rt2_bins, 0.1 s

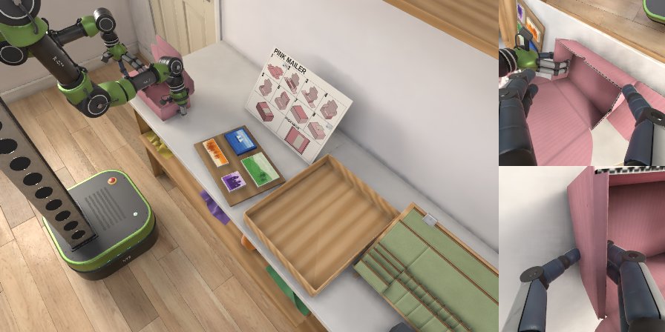R 493 -128 24, -1 34 -94, -2 94 34, 4, tips 0 -9 142, 12 11 144, -12 12 144. L 414 47 136, 18 -68 -71, -23 67 -70, 119, tips 0 67 146, 12 -70 147, -12 -70 147. Base. Camera 9 -1153 1089, 40 45 -80, 77 -63 4

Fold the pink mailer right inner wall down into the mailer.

0 128 128 128 128 128 128 255 128 128 128 128 128 128 128 128 128 130 114 127 134 125 119 28 128 128 128 128 129 128 128 129 128 128 128 128
